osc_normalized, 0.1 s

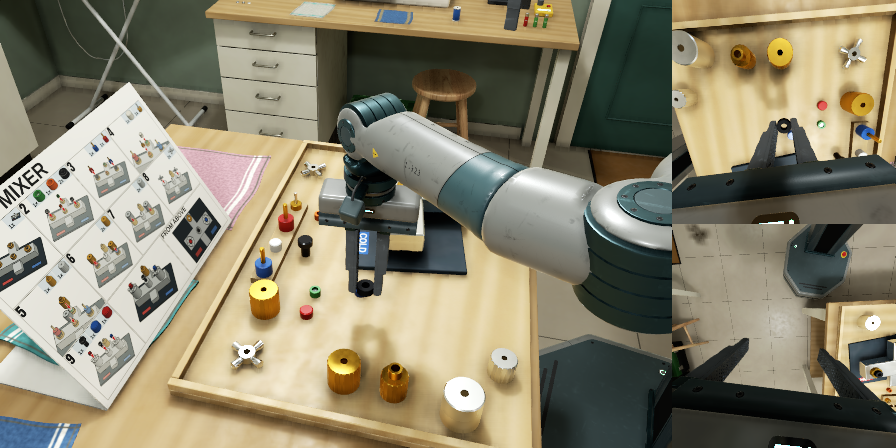R 475 -214 264, 0 0 -100, 0 100 0, 128. L 522 486 81, 1 0 -100, 96 26 1, 25. Base. Camera 300 1063 687, 33 -71 -63, -91 -42 0

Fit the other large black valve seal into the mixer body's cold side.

[0.002, -0.002, -0.001, 0.000, 0.000, 0.000, -1.00, 0.004, -0.168, 0.038, 0.000, 0.000, 0.000, 0.71, 0.000, 0.000, 0.000]
